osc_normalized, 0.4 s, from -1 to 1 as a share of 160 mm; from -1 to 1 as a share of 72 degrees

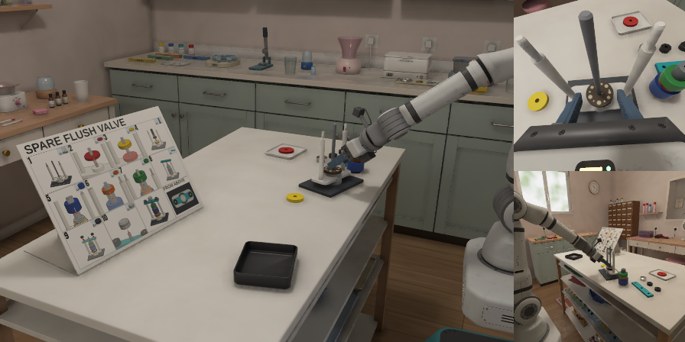R 554 -2 81, 68 -29 -67, -39 -92 0, 60. Base. Camera 261 1426 597, 34 -87 -35, -93 -36 0

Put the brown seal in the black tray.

[0.039, -0.016, -0.044, 0.000, 0.000, 0.000, -0.09, 0.000, 0.000, 0.000]
